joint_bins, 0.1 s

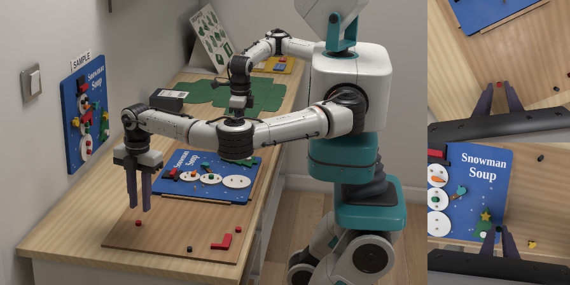R joints 88 47 -91 123 88 -90 79, 368 -170 881, 0 -1 -100, -4 -100 1, 17. L joints 87 39 -90 67 89 -87 -80, 576 293 867, 0 -1 -100, -95 31 0, 31. Torso joints 329. Base. Camera 132 1714 1701, 15 -90 -40, -98 -17 1

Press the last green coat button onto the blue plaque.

129 110 127 118 128 128 136 29 128 128 126 127 129 130 127 62 128 128 128 128
